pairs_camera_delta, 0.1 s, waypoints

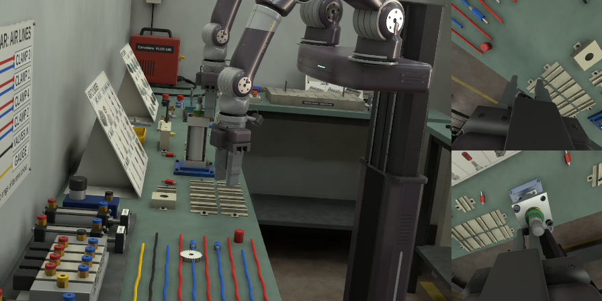R -46 -108 2048, -8 97 24, 12 -23 97, 12. L 2 63 1652, -9 97 23, -57 -24 78, 39. Base. Camera 543, 9 -97 -22

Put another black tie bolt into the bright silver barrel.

R: position x=-1 y=+0 z=-3 rotation rx=-2.1 ry=+23.3 rz=+5.4 grip=-12 | L: position x=+0 y=+0 z=+1 rotation rx=-0.1 ry=+0.0 rz=+0.0 | base forward=+0 left=-1 turn_left=+0.0
